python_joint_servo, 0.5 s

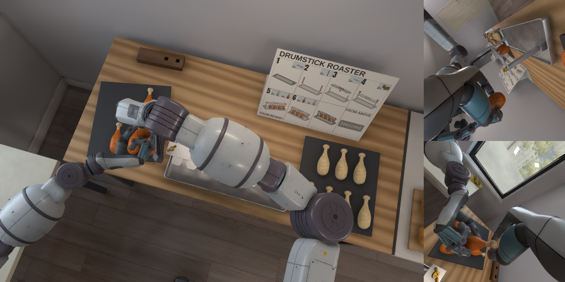R joints 104 7 -74 90 73 -63 -14, 683 306 329, 34 4 -94, 1 100 5, 10, tips 21 34 153, 24 74 155, 9 55 81. L joints 12 65 -2 121 140 -18 -165, 658 309 247, 99 -17 0, 17 99 1, 22, tips 22 -28 153, 23 -86 155, 9 -55 79. Torso joints 506. Base. Camera 418 12 1216, 27 8 -96, 28 -96 0
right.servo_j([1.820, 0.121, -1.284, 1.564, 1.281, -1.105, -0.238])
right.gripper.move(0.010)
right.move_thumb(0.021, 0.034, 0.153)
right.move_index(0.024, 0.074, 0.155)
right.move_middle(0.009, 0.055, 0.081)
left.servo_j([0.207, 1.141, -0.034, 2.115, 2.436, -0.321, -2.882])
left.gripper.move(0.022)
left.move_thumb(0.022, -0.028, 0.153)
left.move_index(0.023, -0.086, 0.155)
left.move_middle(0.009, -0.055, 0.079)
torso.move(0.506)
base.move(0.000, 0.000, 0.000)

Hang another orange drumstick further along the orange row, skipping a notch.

right.servo_j([1.818, 0.121, -1.286, 1.565, 1.279, -1.104, -0.236])
right.gripper.move(0.000)
right.move_thumb(0.022, 0.040, 0.152)
right.move_index(0.024, 0.069, 0.154)
left.servo_j([0.082, 1.100, 0.097, 2.161, 2.337, -0.356, -2.801])
left.gripper.move(0.027)
left.move_thumb(0.022, -0.024, 0.153)
left.move_index(0.022, -0.090, 0.155)
torso.move(0.507)
